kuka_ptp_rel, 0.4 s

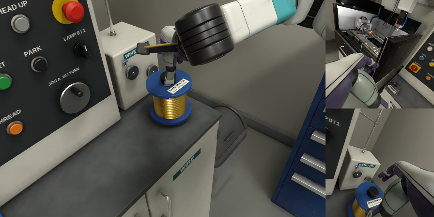R joints 54 94 -42 132 -137 115 -64, 370 -518 227, 22 -29 -93, 1 -95 30, 79, tips 14 1 122, 24 95 122, 7 95 123, -9 31 78, -18 32 69. L joints 71 37 -34 126 60 -90 105, 498 40 350, 16 -79 -59, -95 -28 11, 93, tips 15 10 122, 21 -103 119, 4 -105 123, -13 -106 119, -28 -102 98. Torso joints 404. Camera 377 -12 550, 1 -74 -67, -100 5 -7

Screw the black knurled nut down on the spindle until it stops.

R: PTP_REL {A1 -0.61, A2 -1.02, A3 0.15, A4 4.07, A5 -3.65, A6 1.08, A7 0.25}
R: GRIP(79.4)
L: PTP_REL {A1 -0.03, A2 0.10, A3 0.08, A4 0.16, A5 0.04, A6 -0.07, A7 0.10}
